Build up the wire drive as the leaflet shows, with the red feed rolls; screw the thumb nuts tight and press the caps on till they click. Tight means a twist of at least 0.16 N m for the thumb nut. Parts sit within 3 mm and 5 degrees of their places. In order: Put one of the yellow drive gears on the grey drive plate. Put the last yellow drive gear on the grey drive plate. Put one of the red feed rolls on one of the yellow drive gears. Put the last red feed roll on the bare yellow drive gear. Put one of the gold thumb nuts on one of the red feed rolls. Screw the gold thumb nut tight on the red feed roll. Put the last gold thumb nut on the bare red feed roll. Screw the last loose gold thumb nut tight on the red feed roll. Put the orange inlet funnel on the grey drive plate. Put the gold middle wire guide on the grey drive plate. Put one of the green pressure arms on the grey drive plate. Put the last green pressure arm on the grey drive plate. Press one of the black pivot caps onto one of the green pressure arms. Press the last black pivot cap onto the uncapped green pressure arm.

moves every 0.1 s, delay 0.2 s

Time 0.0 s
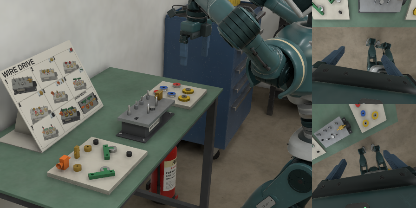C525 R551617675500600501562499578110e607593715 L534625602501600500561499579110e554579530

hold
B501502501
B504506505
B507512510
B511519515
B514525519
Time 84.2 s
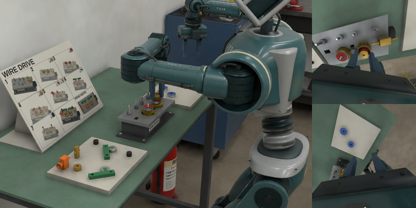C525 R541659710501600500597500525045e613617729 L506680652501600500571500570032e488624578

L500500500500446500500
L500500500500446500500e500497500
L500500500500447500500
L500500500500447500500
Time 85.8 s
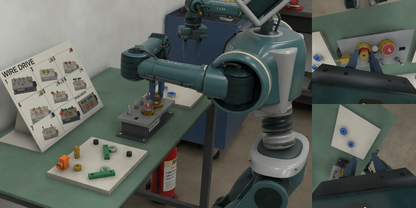C525 R541659710501600500597500525045e613617729 L505680651499600500435499424032e488622578

L500500500500447500500
L500500500500447500500
L500500500500446500500
L500500500500447500500
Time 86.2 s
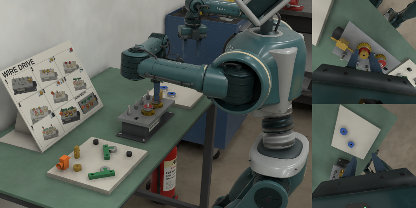C525 R541659710500600500597500525045e613617729 L506680651499600500509500400032e488622578

L500500500500450500500
L500500500500469500500
L500500500500489500500
hold
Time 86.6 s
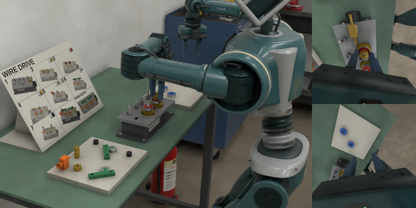C525 R541659710501600500597500525045e613617729 L506680651499600499574500433032e488621578

L500500500500500500468
hold
hold
hold
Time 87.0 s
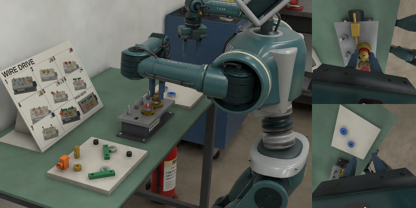C525 R541659710501600500597500525045e613617729 L506680651499600499577500436027e488621578

hold
hold
L500500500500523500500
L500500500500547500500
L500500500500555500500
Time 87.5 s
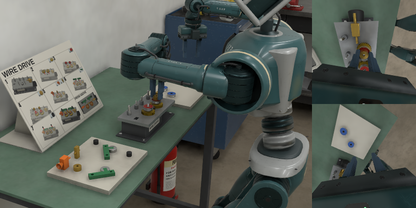C525 R541659710501600500597500525045e613617729 L506680651499600499574500433025e488621578

L500500500500554500500
L500500500500554500500
L500500500500555500500
L500500500500556500500
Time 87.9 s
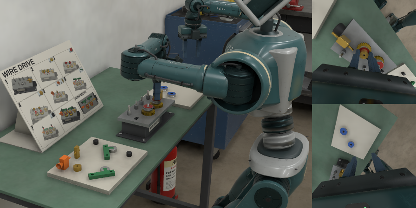C525 R541659710501600500597500525045e613617729 L506680651499600500503500400025e488622578

L500500500500556500500
L500500500500555500500
L500500500500555500500
L500500500500555500500
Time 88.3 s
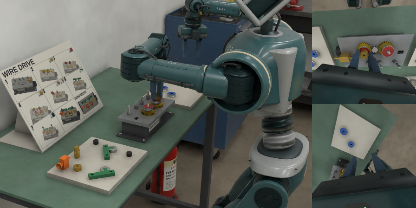C525 R541659710501600500597500525045e613617729 L505680651499600501428500431025e488622578

L500500501500555500500
L500500501500555500500
L500500501500555500500
L501500500500555500500
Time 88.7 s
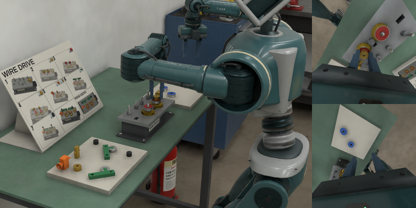C525 R541659710501600500597500525045e613617729 L505680651500600501400500507025e488623578

L501500500500555500500
L501500500500555500500
L501500500500555500500
L501500500500552500500
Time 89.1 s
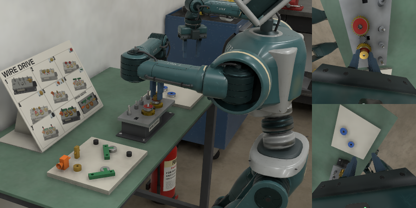C525 R541660710501600500597499525045e613617729 L505680651500600501429500571025e488623578

L501500500500547500500
L501500500500539500500
L500500500500531500500
L500500500500521500500
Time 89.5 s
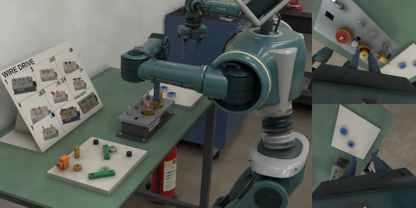C525 R541659710501600500597499525045e613617729 L505680652501600500506500600025e488624578

L500500500500511500500
L500500500500505500500
hold
hold
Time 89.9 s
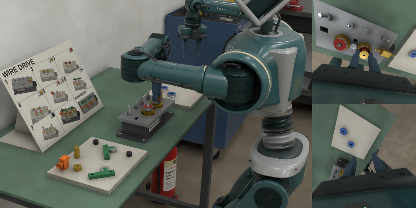C525 R541659710501600500597500525045e613617729 L506680652501600500531500595025e488624578

L500500500500514500500
L500500500500526500500
L500500500500524500500
L500500500500517500500
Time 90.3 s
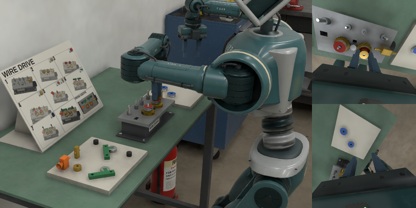C525 R541659710501600500597500525045e613617729 L506680652501600500545500589025e488624578

L500500500500512500500
L501500500500509500500
L500500500500505500500
hold
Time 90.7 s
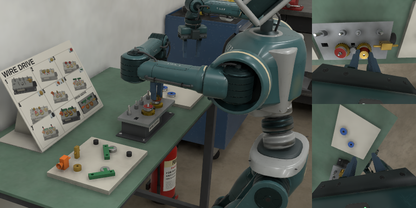C525 R541659710501600500597500525045e613617729 L506680652501600500564499577025e488624578

hold
L500500500500501500514
L500500500500501500508
hold
hold
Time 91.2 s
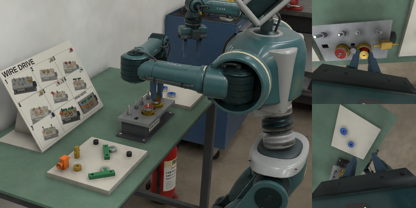C525 R541659710501600500597500525045e613617729 L506680652501600500566499575026e488624578

L500495500
L500488499500499500500
L494484491500491500505
L484484478500477500500
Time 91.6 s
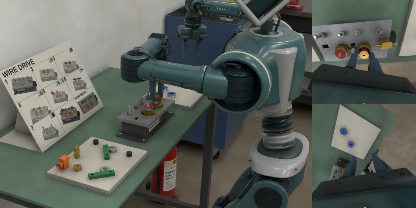C525 R541659710501600500597500525045e613617729 L506680652501600500567499574033e488623578

L477489468500467500500
L474495464500464500500
L474500464500464500500
L474502464500463499500e493496461
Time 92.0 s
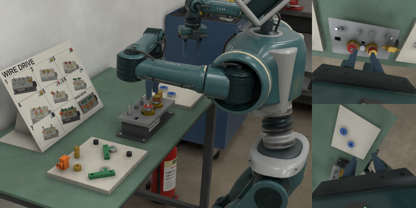C525 R541659710500600500597500525045e613617729 L500673643501600500542499591038e484620569

L474503464500462499500e495498460
L474501463500463500500
L474502463499463500500
L474502464499463500500
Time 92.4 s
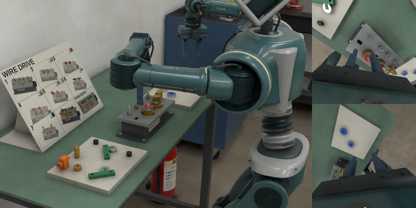C525 R541659710500600500597500525045e613617729 L489674627501600501487499599038e482619551

L475502464500463500500
L475502463500463500500
L474502463499463500500
L474502464499463500500
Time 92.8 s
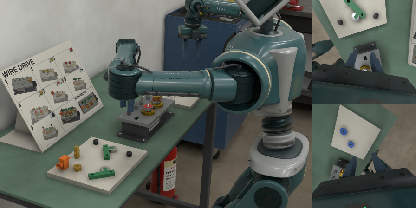C525 R541660710501600500597500525045e613617729 L478675610500600502436499577038e483620535

L474502464500463500500
L474501463500463500500e510498471
L474501463500463500500
L474501465500463500500
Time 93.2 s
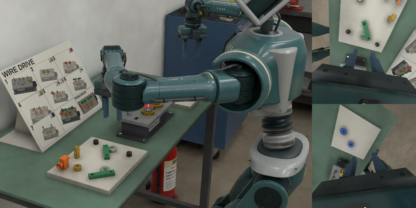C525 R541660710501600500597500525045e613617729 L467675594500600501405499531038e486621521

L475502465500463500500
L475502464499463500500
L475506463499464500500
L475513464500464500500
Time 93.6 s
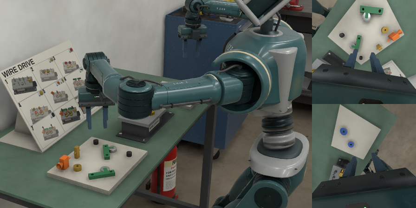C525 R541659710501600500597500525045e613617729 L456676577499600501403500475038e491621510

L478522470500469500500
L484531478500478500500
L491533487499486501500
L496529494
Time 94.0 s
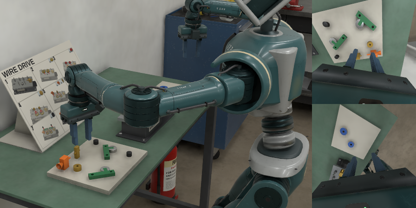C525 R541659710500600500597500525045e613617729 L446682562500600501429500429038e495624505

L499520499500498501500e500502500
L500511500
L500504500
L500502500500501500500
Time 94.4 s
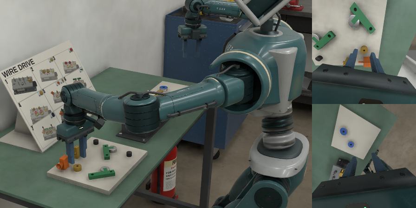C525 R541660710501600500597499525045e613617729 L444694558499600500439499421038e495627504

hold
hold
L500505500500495500500
L499510500500490500500
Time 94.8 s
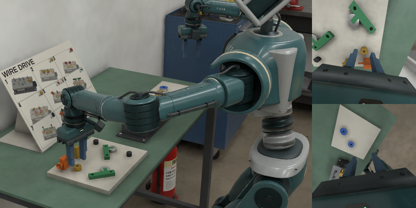C525 R541659710501600500597500525045e613617729 L444695558499600500439499421038e495627504

L499514499500491500500
L499513500500495500500
L500509500
hold
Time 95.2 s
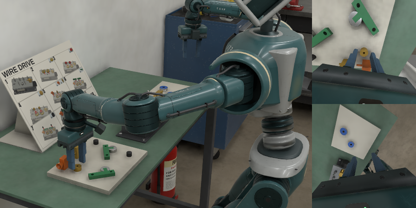C525 R541659710501600500597500525045e613617729 L444699558499600500447499415038e495628505

L500501500
L500500500500500500462
hold
hold
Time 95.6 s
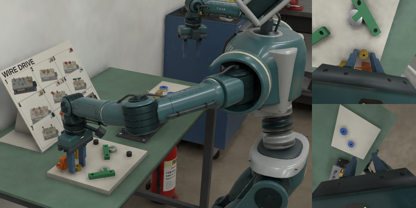C525 R541659710501600500597500525045e613617729 L444701558499600500449499414038e494629505

hold
hold
hold
L500499500
